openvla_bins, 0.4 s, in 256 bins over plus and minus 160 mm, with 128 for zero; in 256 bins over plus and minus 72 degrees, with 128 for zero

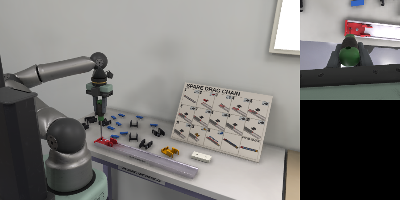R -229 43 1164, -3 94 33, 94 14 -30, 32. Base. Camera 603, 2 -95 -32

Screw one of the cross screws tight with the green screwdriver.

127 125 126 128 123 126 52 128 128 128
